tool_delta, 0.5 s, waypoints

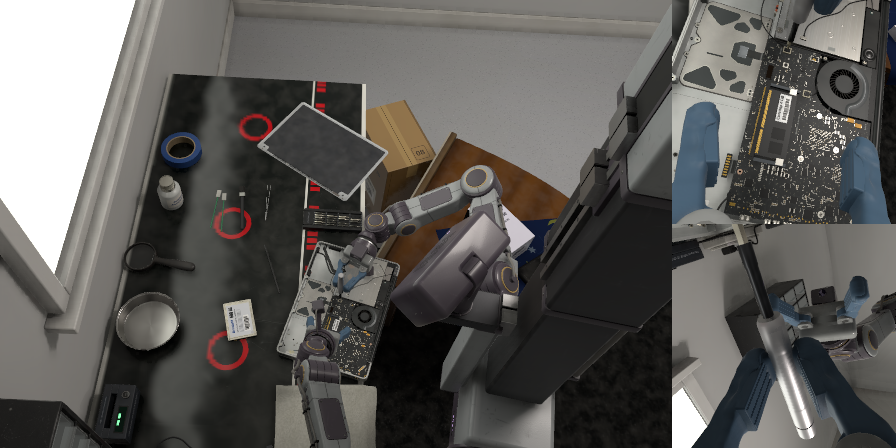R 74 1387 699, -50 6 -87, 87 -1 -50, 12. L 40 1382 584, 21 70 69, 96 0 -29, 72. Base. Camera 1491, 4 85 53, 100 -4 0

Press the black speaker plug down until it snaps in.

R503500500500500500488 B500500500
